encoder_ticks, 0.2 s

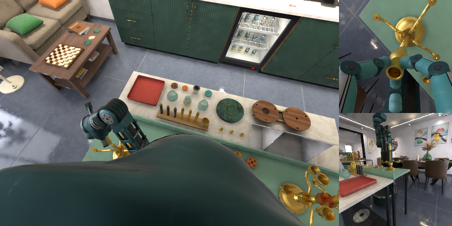R joints -56 10 131 40 -100 152, 198 345 1117, -10 19 -98, 29 -93 -21, 18, tips 0 -16 151, 15 8 152, -17 10 152. Torso joints 843. Base. Camera 91 19 1718, 44 13 -89, 28 -96 0
1416,2159,3540,2506,906,3773,18,0,-16,151,15,8,152,-17,10,152,843,0,0,2048

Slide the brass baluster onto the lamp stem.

1410,2146,3529,2492,921,3766,3,-1,-5,146,-7,3,141,7,-2,137,843,0,0,2048
